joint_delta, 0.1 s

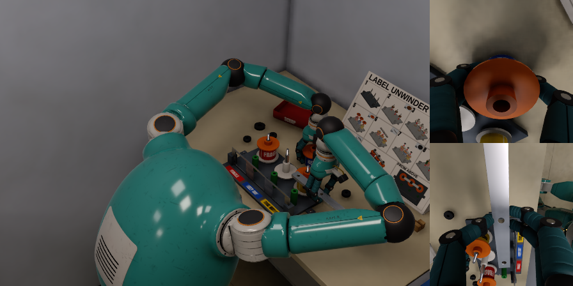R joints 115 67 -60 124 110 -99 -98, 388 -133 1001, 1 0 -100, -100 -5 -1, 17, tips 0 -18 144, 12 16 146, -12 17 146. L joints 121 50 -96 82 -75 76 10, 574 118 867, 0 1 -100, 71 -70 -1, 58, tips 0 42 146, 12 -33 147, -12 -33 147. Torso joints 400. Base. Camera -437 -959 2104, 39 68 -63, 86 -51 -2

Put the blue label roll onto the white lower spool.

R500500500500501500500485t500534480i500472486m500472487 L500500500500500500500479t500490499i500506499m500506499 B500500500
